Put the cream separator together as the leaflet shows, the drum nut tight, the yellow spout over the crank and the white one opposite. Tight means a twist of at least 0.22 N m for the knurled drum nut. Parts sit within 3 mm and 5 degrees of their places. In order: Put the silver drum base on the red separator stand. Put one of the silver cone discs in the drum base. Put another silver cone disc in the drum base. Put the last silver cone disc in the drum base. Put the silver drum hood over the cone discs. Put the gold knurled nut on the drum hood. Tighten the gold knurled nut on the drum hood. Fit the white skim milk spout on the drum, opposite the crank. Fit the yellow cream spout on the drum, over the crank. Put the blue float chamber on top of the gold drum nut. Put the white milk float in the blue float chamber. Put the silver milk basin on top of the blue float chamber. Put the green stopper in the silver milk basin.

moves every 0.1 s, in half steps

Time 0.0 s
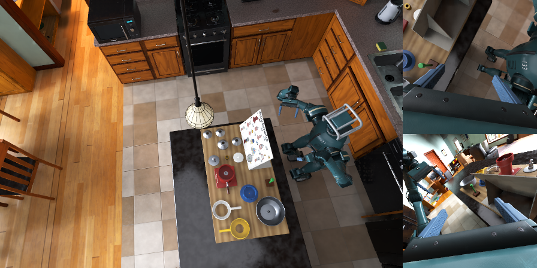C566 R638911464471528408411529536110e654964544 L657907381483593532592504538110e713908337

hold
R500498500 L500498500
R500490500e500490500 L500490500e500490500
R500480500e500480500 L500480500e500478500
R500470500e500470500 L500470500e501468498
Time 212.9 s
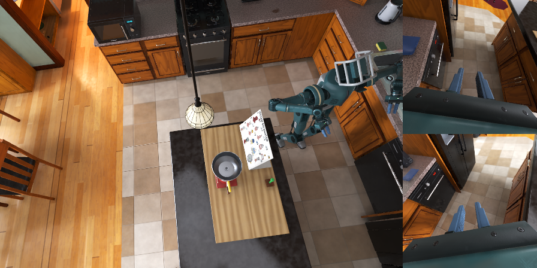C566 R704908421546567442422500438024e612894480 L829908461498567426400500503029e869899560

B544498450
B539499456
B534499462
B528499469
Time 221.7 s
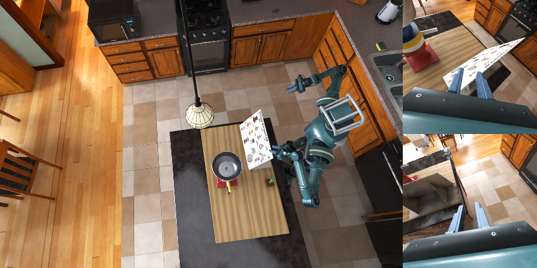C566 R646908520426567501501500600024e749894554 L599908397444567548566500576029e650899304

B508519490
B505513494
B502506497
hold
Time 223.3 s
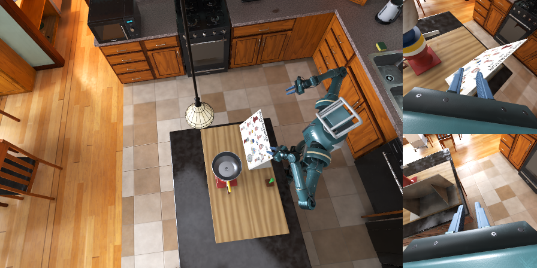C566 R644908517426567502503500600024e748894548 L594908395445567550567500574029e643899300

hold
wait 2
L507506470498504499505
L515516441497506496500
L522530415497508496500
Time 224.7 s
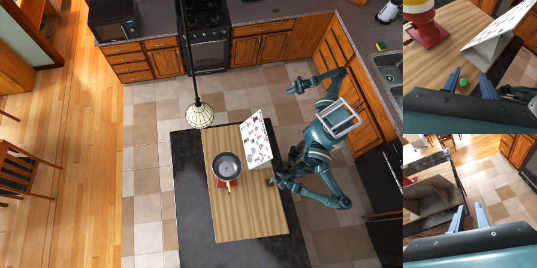C566 R644908516426567502503500600024e748894548 L607938352458572555579499561044e701905300

L512544455496506498500
L507524477
L502510492498502499500
hold
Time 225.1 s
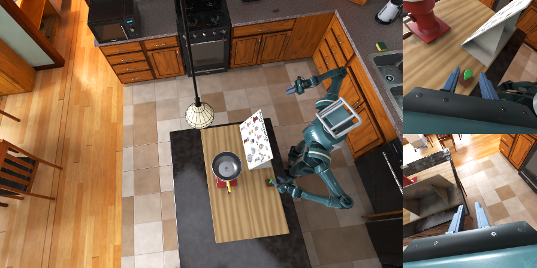C566 R644908517426567502503500600024e748894548 L608943348460573556581500559044e704906302

L500498500
hold
hold
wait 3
L500502500
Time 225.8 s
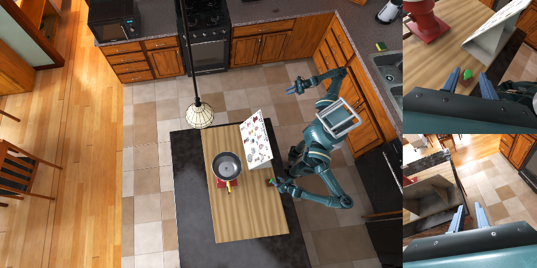C566 R644908517426567502503500600024e748894548 L608943348460573555581500559044e704906302

hold
hold
hold
L495524506
L490548513
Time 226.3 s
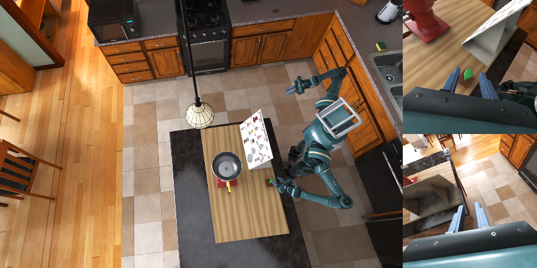C566 R644908517426567502503500600024e748894548 L607946348460573555581500559044e703906301

L491554515e483506494
L491546514e483504494
L492540512e483504494
L493538510e483500494
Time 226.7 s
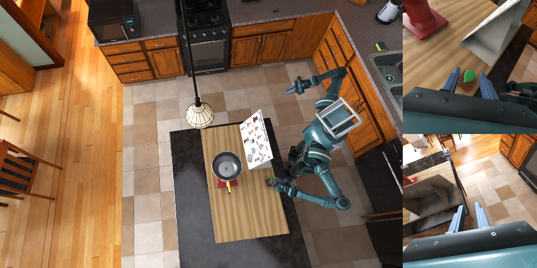C566 R644908517426567502503500600024e748894548 L606955351460573556581500559044e699907300

L494532508e486506496
L495528506
L496518505
hold
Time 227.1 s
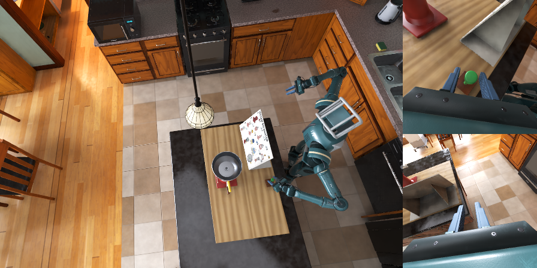C566 R644908517426567502503500600024e748894548 L604961353460573555581500559044e697907299

hold
L503500499498500499460
L500500500500500500460
L500500500500500500460
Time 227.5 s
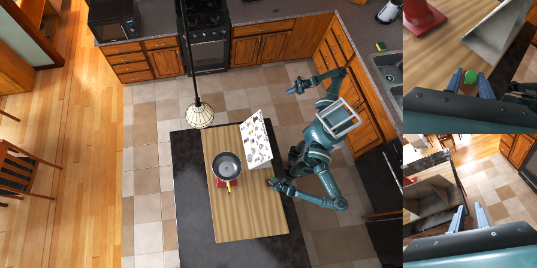C566 R644908517426567502503500600024e748894548 L605961352460573555581500559031e697907299

L500500500500500500465
hold
hold
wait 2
L500482500
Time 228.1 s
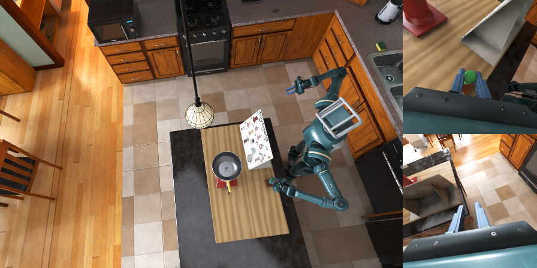C566 R644908517426567502503500600024e748894548 L605961352460573555581500559024e697907299

L500460500
L500442500
L500438500e508498502
L500448500e504504502
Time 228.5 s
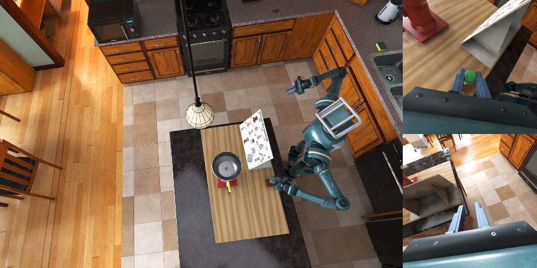C566 R644908517426567502503500600024e748894548 L605950352460573555581500559024e698906299

L499462502
L499480502
hold
L500500500
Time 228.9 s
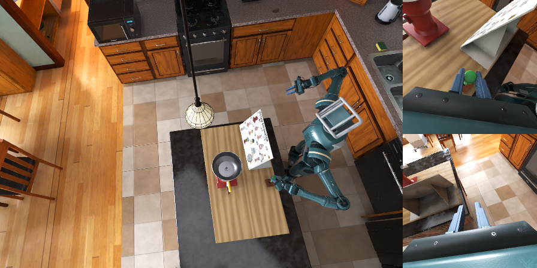C566 R644908517426567502503500600024e748894548 L605945353460573555581500559024e698906299

hold
L496496500500498500500
L481476502500494500500
L462452506500490500500
L443430509500488500500
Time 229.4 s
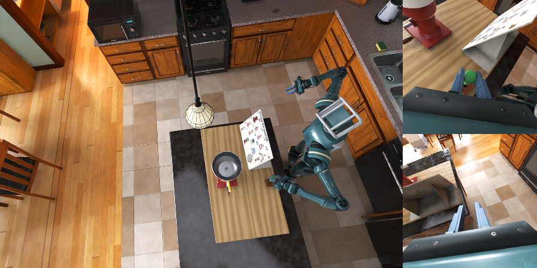C566 R644908517426567502503500600024e748894548 L602942353458573554579500561024e694904298

L431418510500484500500
L429412511500482500500e414488486
L426410512500482500500
L426410512501482503500
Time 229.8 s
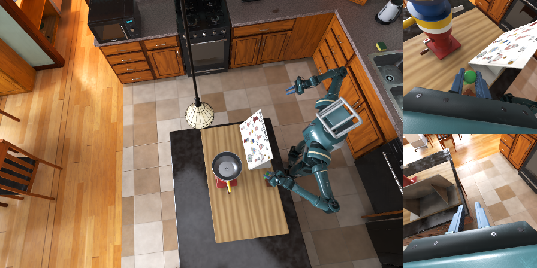C566 R644908517426567502503500600024e748894548 L586922355452574548571499571024e677901295

L428412513501482503500
L427410510500482500500
L427410510500482500500
L427410510499482502500
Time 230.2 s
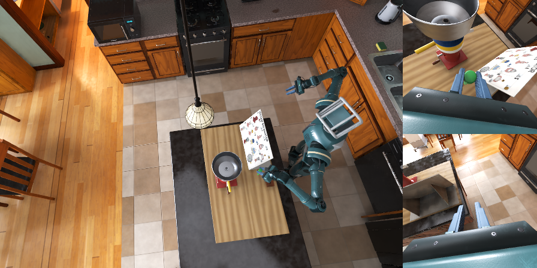C566 R644908517426567502503500600024e748894548 L571904357447574542561499579024e655899297

L429412511499482502500
L429412511499482502500
L427410510499480502500
L427410510499480502500
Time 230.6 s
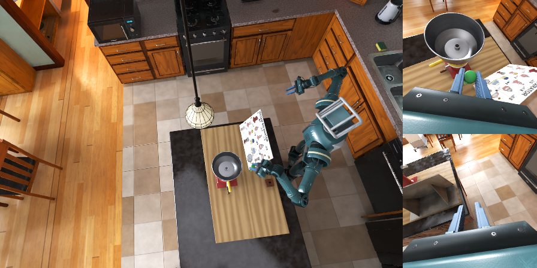C566 R644908517426567502503500600024e748894548 L556885359442573534550499586024e629899307

L427410510499482502500e411460578
L424412511499482502500
L418420510499480502500
L406450513499480502500
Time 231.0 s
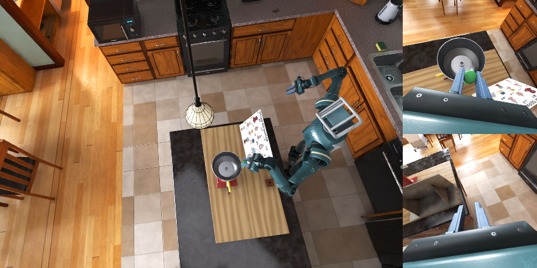C566 R644908517426567502503500600024e748894548 L540868361438574527539499592024e612888325

L396480515498480504500
L392508514498480504500
L401528513498482504500
L435550507
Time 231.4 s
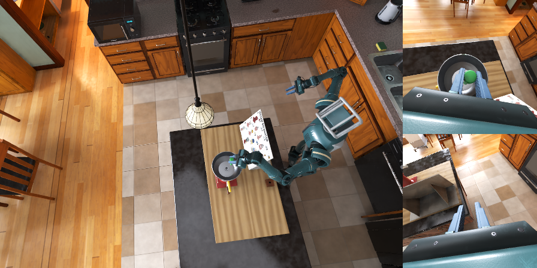C566 R644908517426567502503500600024e748894548 L522867364435574519527499596024e604882339

L467564500498494504500
L489574495499498502500
L497572496
L500566500
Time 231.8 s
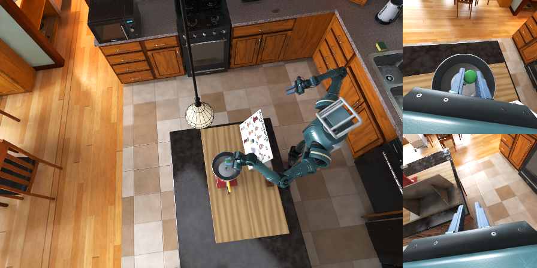C566 R644908516426567502503500600024e748894548 L515882364434573516523500597024e605890335

L502554501
L502530501
L501510498
hold
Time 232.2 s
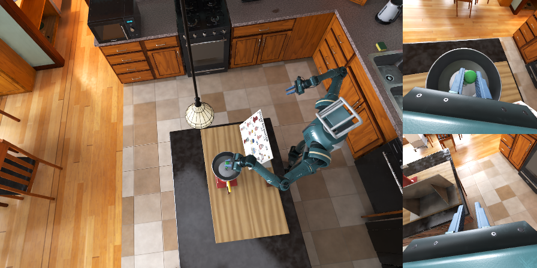C566 R644908516426567502503500600024e748894548 L515889364434573516524500597024e606895332

hold
L500500500
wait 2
L499512502
L497524501
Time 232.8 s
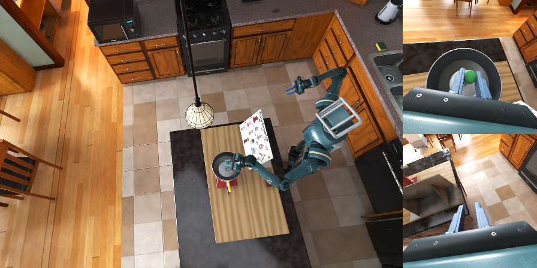C566 R644908517426567502503500600024e748894548 L515890365434573516524500597024e606895331

L497528501
L500526500
L502524501
L500522500
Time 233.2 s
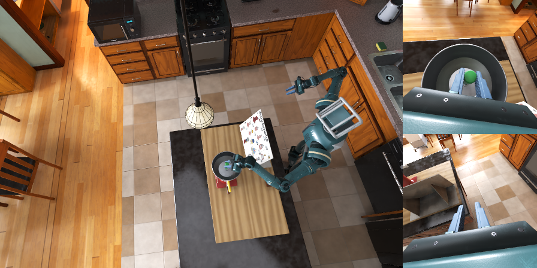C566 R644908516426567502503500600024e748894548 L515896364434573516524500597024e607898329

L499514502
hold
hold
L500502500503500499520
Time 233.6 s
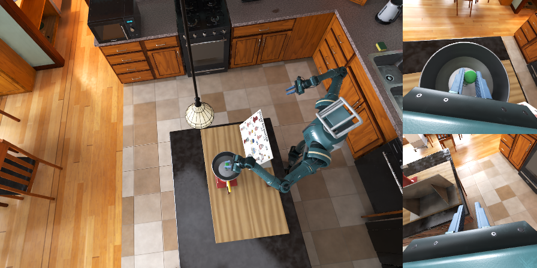C566 R644908517426567502503500600024e748894548 L515897364434573516524501597024e608899329

hold
hold
L500500500500500500500
hold
